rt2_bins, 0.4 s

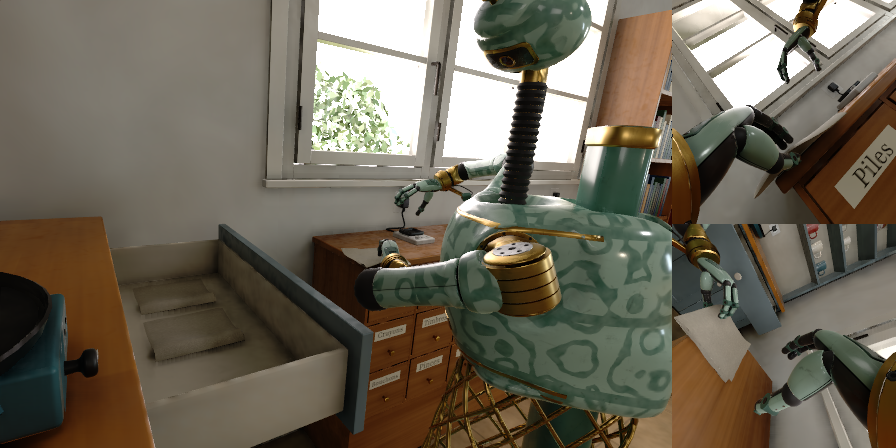R 224 -480 895, 50 -5 -87, 72 58 38, 72, tips 13 -3 104, 18 82 105, 4 82 105. L 274 -313 777, 30 -77 -56, -20 52 -83, 15, tips 13 -26 104, 17 -53 105, 4 -53 105. Camera 217 682 1088, 19 -96 -22, -98 -21 7

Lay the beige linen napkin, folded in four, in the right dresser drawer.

0 128 128 128 128 128 128 26 128 128 128 128 128 128 128 128 128 127 130 127 128 128 128 246 128 124 128 128 132 128 127 132 128
